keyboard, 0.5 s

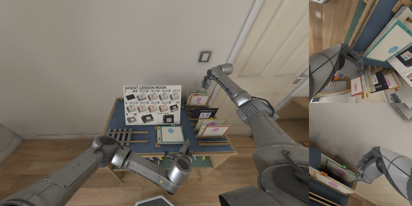R 432 489 747, 0 100 0, -2 0 100, 19, tips 16 33 134, 24 68 136, 7 68 135, -11 69 131. L 203 597 313, 47 -3 88, -17 -98 6, 9, tips 16 -38 134, 25 -63 135, 7 -63 135, -11 -46 61. Base. Head -12 41. Camera 1466, 0 67 75, 100 0 0

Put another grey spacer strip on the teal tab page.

L> a5 r20 s3 z6 thumb 0 2 0 index 0 -2 0 middle 0 -3 0 ring 0 1 7
